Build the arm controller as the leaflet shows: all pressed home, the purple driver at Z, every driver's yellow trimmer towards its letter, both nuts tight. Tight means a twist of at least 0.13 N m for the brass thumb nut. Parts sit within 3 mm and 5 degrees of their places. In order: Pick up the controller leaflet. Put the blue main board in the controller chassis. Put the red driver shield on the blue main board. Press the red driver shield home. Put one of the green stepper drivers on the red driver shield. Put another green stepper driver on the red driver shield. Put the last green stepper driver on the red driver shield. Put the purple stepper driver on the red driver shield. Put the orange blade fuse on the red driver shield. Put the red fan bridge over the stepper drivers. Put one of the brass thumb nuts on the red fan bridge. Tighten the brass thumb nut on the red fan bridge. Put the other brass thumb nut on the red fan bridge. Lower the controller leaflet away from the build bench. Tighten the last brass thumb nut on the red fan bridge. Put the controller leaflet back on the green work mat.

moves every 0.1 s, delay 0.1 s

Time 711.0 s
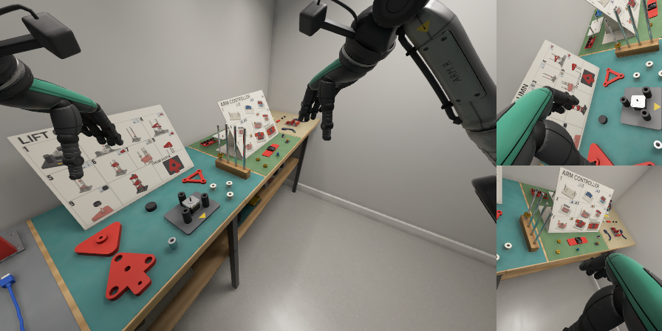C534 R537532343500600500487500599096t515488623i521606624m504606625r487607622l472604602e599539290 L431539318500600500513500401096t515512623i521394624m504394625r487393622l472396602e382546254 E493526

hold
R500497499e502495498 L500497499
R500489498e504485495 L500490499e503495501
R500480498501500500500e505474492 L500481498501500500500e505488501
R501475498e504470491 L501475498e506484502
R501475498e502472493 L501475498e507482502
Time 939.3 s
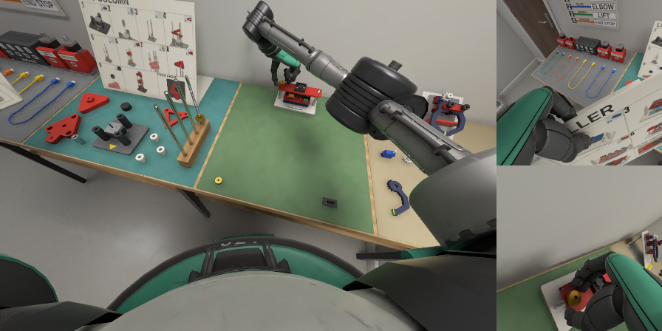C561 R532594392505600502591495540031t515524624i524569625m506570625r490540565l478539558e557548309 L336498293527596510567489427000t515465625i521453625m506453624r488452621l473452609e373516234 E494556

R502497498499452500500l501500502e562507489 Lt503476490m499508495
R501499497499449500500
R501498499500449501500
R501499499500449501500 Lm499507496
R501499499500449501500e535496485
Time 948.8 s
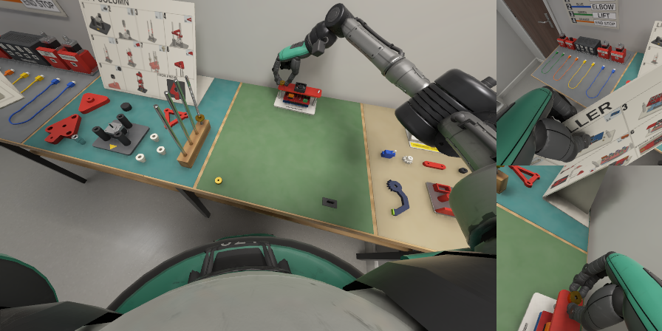C561 R532595393496600502419496558014t515532624i524560625m506560625r490540559l479539554e588548301 L336497293527596510567489427000t516464624i520451625m504452624r488454621l473452609e373516234 E494556

R500500499500542501500e514504490 Li500520490
R500500499500543501500m500493497r500501498l500501499
R500500500500544500500 Li498518492
R500500500500544500500
R500500500500544500500r500501499l500501499 Li498516493
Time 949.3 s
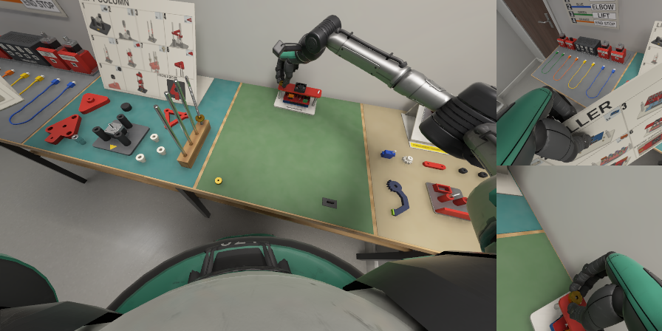C561 R532595393499600505485495599014t514532624i524560625m506561625r490542557l478541552e589550300 L336498294527596510567489427000t516465625i522452625m504453624r488455621l473452609e373517234 E494556

R499500500500545499500
R499500500499545499500
R500500500499545500500e457497516
R500500500499545500500 Li499516492
R500500500499545499500t504515495r499501500e445489514
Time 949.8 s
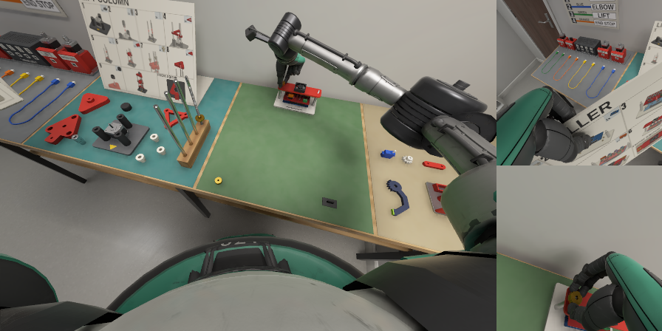C561 R532595393502600505563495577014t514532624i524560625m506561625r490542556l478541551e569550307 L336498293526596510567489427000t516465625i520452625m504453624r488455621l473452609e373517234 E494556

R500500500499543499500
R500499500499533499500
R500499499499522499500 Lt501476490i498515493m500505497
R500499499499512500500
hold
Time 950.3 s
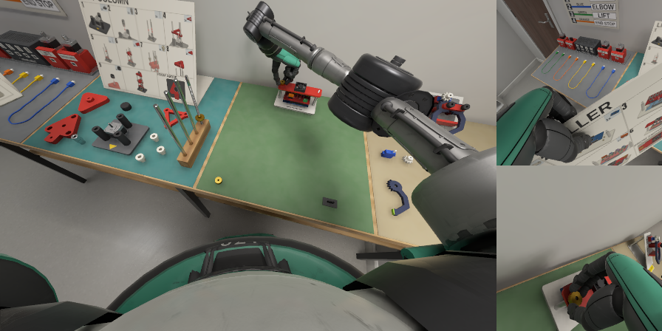C561 R532595393505600502596495528014t514531624i524559625m506561625r489543556l478541551e546544309 L336498293527596510567489427000t516465624i521451625m504453624r488455621l473452609e373516234 E494556

Lt500477491i498517492m501504498
hold
hold
Li497515493m500505497
R500499499
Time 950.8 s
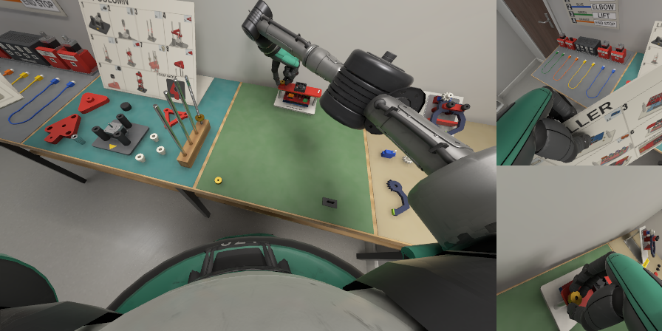C561 R532595393505600501596495527014t515531624i524560625m506560625r489543556l478541551e545544309 L336497293526596510567489427000t516465625i522452625m504453624r488454621l473452609e373516234 E494556

hold
R500499499
Lm501503498
hold
hold
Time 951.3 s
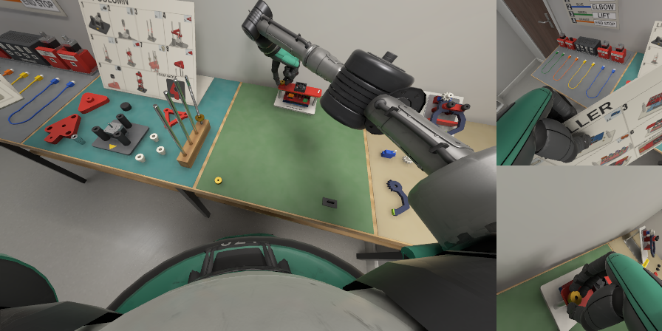C561 R532595393505600501596495527014t515532624i524560625m506560625r489543556l478541551e545544309 L336498293526596510567489427000t516465624i522452625m503453624r488454621l473452609e373516234 E494556

Rt502508498i499495499m500496499 Lm501505497
Rt500501500i500499500m500499500
Rt500499500i500501500m500501500
Rt500499500i500501500m500501500
Rt500498499i500502499m500502499
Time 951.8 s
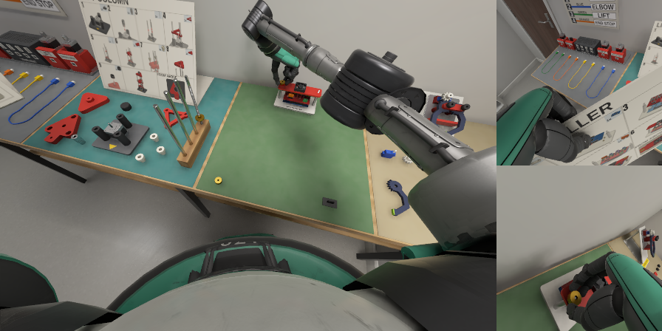C561 R532595393505600501596495527017t515530624i524562626m506562626r489543556l478541551e545544309 L336498293526596510567489427000t516465624i522452625m504453624r488454621l473452609e373516234 E494556

Rt500497500i500502500m500503500
Rt500494500i500509499m500508499r500499502l500499501
Ri500507500m500506500r500498506l501498505
Rr500499504l501499504
Rr501497504l501498503
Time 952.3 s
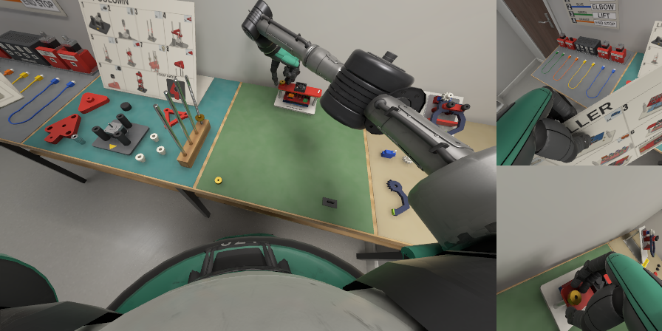C561 R532595393505600501596495527030t515524624i524570625m506569625r490541560l478540554e545544309 L336498293527596510567489427000t516465624i522452625m504453624r488454621l473452609e373516234 E494556

R500499500500495500500r501498504l500499504
R500497499500484500500
R502496499500471500500l500501503
R502496499500459500500r500501501e562508493
R502496498500451500500r499501501e564504489
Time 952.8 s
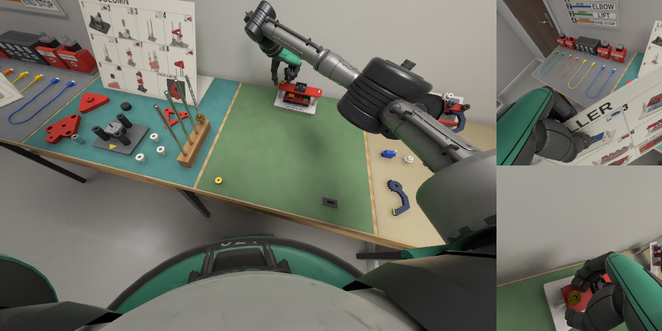C561 R532593393504600503583495555031t515524624i524570625m506570625r491539564l478539559e564547308 L336498293527596510567489427000t516465624i522452625m504453624r488454621l473452609e373516234 E494556

R502498498500449501500r499501501e559503484
R501499499500449501500
R501499499500449501500r500500501
R501500500500450501500
R502500501500452501500e523495489
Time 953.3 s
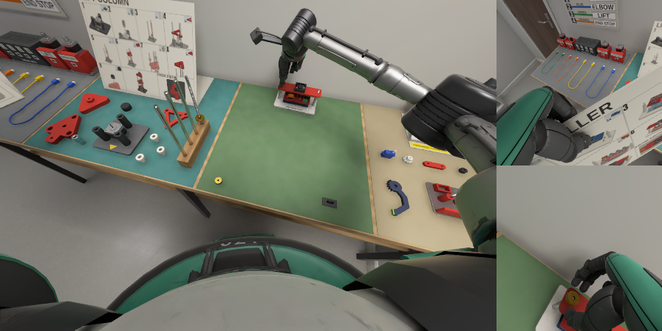C561 R532593392501600504503496600031t515524624i524570625m506570625r490540566l478539559e589549300 L336498293527596510567489427000t516465624i522452625m504453624r488454621l473452609e373517234 E494556

R502499501500455501500
R502498501500456501500
R501499501500457502500 Lt499477491i497516493r501504498
R501500502500458502500
R501502502500458501500
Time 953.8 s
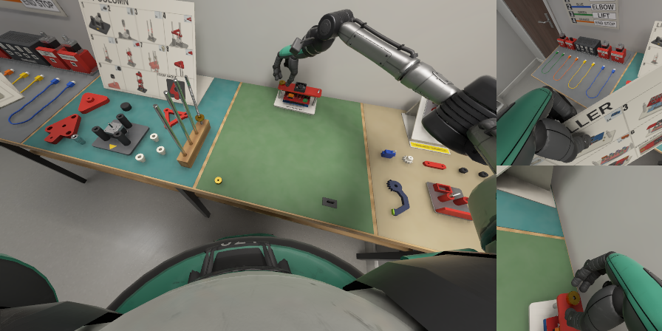C561 R532593392497600503428496569031t515524624i524570625m506570625r490540566l478539559e587548301 L336497293527596510567489427000t516465625i521452625m504453624r488454621l473452609e373516234 E494556

R500503501500462501500
R500503500501473501500
R501503500501485500500 Li498517492r500502499
R501501500500494500500
hold
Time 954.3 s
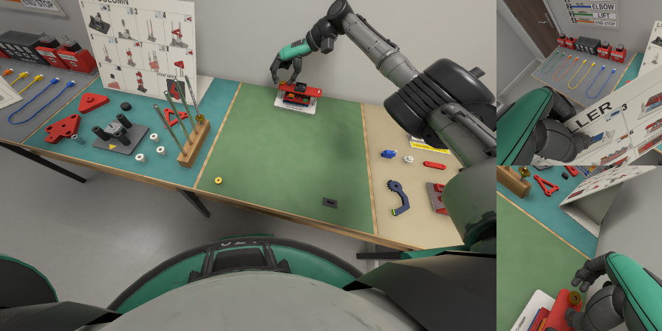C561 R532595392495600501403495525031t515524624i524570625m506570625r490540566l478539559e573545307 L336498293527596510567489427000t515465625i521452625m504453624r488455621l473452609e373516234 E494556

Li497515493
hold
hold
hold
R501500500
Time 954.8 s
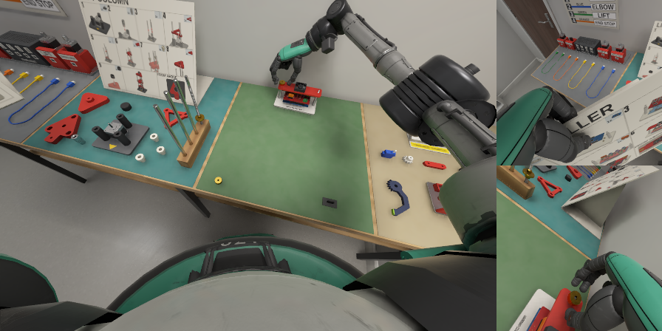C561 R532594392495600501403495525031t515524624i524570625m506570625r490540566l478539559e573545307 L336498293527596510567489427000t515465625i522453625m504453624r488454621l473452609e373516234 E494556

hold
hold
Rt500501500i500498500m500499500
Rt500506500i500493500m500493500 Lt500476490r501504498
R501500500t500511500i500489500m500490500
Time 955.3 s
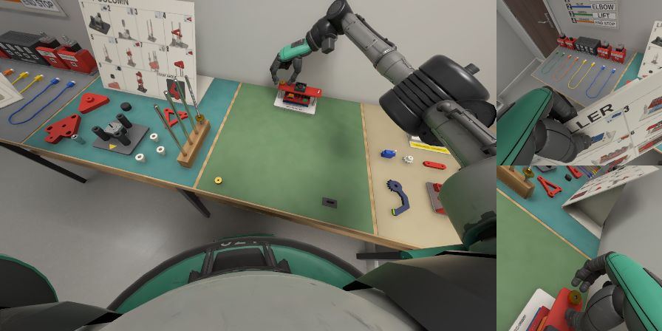C561 R532595393495600501403495525030t515524624i524569625m506569625r490540566l478539559e573545307 L336498293527596510567489427000t515465625i522453625m504453624r488454621l473452609e373516234 E494556

Rt500504500i499498500m500499500r500500499
Rt500499500i499498500m500499500r501500500
Rt500501499i499497499m500498499
Rt501508498i499493498m500494498r500500498l501500498
Rt502514496i499491497m500492497r499500497
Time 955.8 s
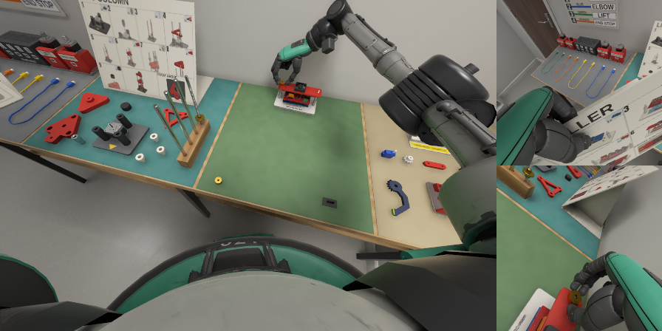C561 R532595393495600501403495525017t515530624i523562626m506563625r491540566l478540559e572545307 L336498293527596510567489427000t515465625i522453625m504453624r488454621l473452609e373516234 E494556

Rt501511497i499492498m500494498l501500497
Rt501508498i499494499m500496499r500500497
Rr500500497l500500498
R501500500500508500500i499494498r500500497l500500498
R501500500500518499500r500500497l500500498e530506489
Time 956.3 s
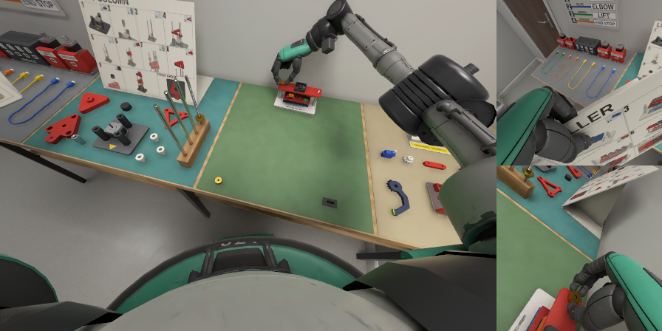C561 R532595393495600501404495527015t515532624i524561626m507561625r490540561l479540555e575546307 L336498293527596510567489427000t515465625i522453625m504453624r488454621l473452609e373516234 E494556

R501500499500530499500t501509498m499495498l500501498
R501500499500539500500t501511497i499493498r500501497l500501498
R500500499501542501500t501512496i499492497m500494497l500501498
R500500499501542501500t501513496l500501498e518503489
R499500499500543501500r500501499
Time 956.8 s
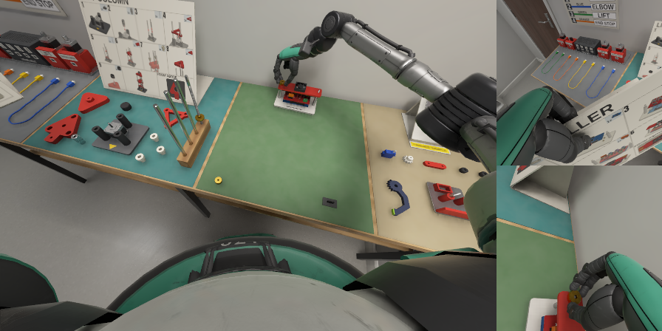C561 R532595393497600504438495579014t515532623i524561625m506561625r490541557l478541552e591548299 L336497293527596510567489427000t515465625i522453625m504453624r488454621l473452609e373516234 E494556

R499500499500544500500i498492498m499493498l500501499
R499500500500544500500
R499500500500544500500r499502499
R500500500500544499500
R500500500500545499500
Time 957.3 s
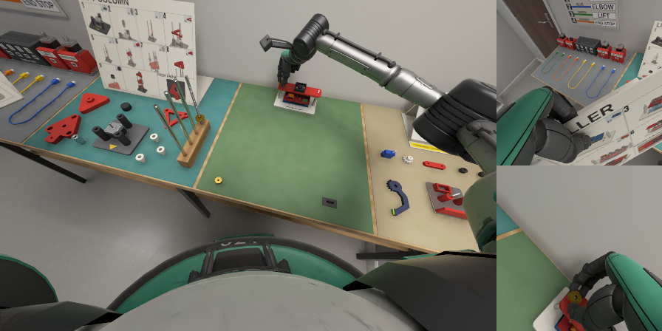C561 R532595393500600505515495599014t514532624i524561625m506561625r490543556l478542551e584550302 L336498293527596510567489427000t515465625i522453625m504453624r488454621l473452609e373517234 E494556

R499500500500545499500
R499501500499545499500e453492515
R500501501499544500500
R500500501499544500500t504513496
R500500500499536499500
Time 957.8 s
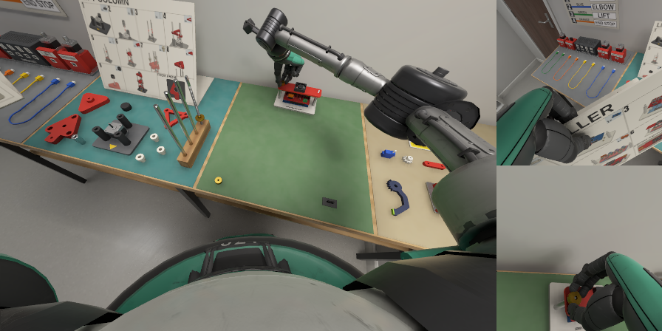C561 R532595393503600504583495556014t513531624i524559625m506560625r490543556l478542551e558547309 L336498293526596510567489427000t515465625i522453625m504453624r488454621l473452609e373517234 E494556

R500500500499524499500 Lt501475490i497516492r501505497
R500500499499513500500
R500500499500505500500
Ri499495498m500495498
Rt504510497i499496498m500497498
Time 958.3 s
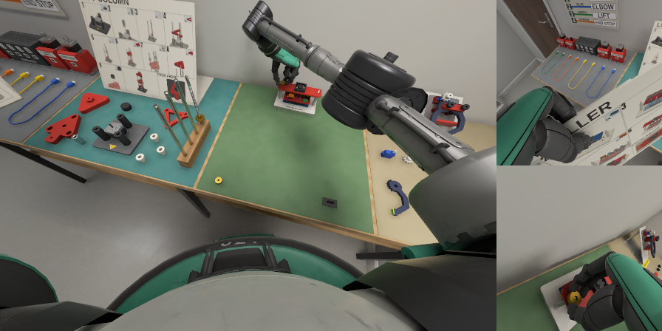C561 R532595393505600502596495527014t514531624i524560625m506560625r490543556l478542551e546544310 L336498293527596510567489427000t515465624i520452625m504453623r488456620l473452609e373517234 E494556

Rt503510497 Li499518491m500503498r501502499
Rt501505499i499498499m500498499
Rt499500500i500499500m500499500
Rt500498500i500500501m500501500
Rt500498500i500501500m500501500
